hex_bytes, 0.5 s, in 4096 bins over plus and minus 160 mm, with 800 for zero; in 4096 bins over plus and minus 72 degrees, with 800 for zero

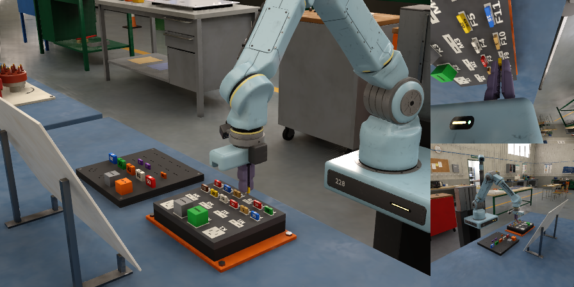R 53 454 991, 0 100 0, 79 0 61, 4. Base. Camera 537, -1 35 94, 100 2 0

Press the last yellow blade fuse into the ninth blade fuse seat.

7DE80485E800800800FFF800800800
